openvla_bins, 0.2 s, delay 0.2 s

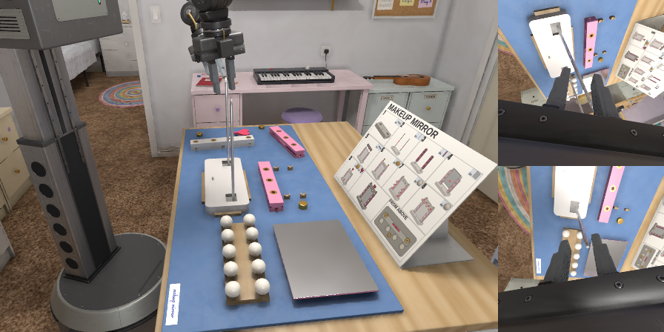R -61 -196 826, 9 86 51, 87 -32 38, 30. L -103 -295 1104, 36 93 5, 90 -33 -30, 30. Base. Camera 1386, 0 -88 -48

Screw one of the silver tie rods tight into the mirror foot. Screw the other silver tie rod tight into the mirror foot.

128 128 128 128 127 128 69 131 123 114 131 84 132 69 128 128 128
